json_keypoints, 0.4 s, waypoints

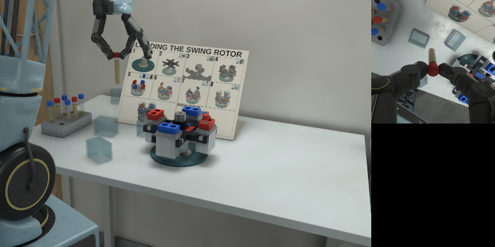R 571 308 269, 4 -3 -100, 72 -69 5, 13, tips 0 -20 176, 30 98 175, 0 17 178, -30 95 176. Base. Camera -213 -663 514, 70 61 -36, 67 -74 3
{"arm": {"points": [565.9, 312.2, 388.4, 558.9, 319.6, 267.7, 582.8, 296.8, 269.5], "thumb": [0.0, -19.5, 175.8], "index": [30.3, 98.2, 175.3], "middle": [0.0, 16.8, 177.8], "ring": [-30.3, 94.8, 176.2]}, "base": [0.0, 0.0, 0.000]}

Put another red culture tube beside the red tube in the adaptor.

{"arm": {"points": [603.4, 155.4, 392.0, 601.7, 158.3, 271.6, 612.5, 141.3, 272.8], "thumb": [0.0, -13.2, 173.8], "index": [30.3, 97.8, 175.5], "middle": [0.0, 7.4, 174.3], "ring": [-30.3, 95.2, 176.0]}}
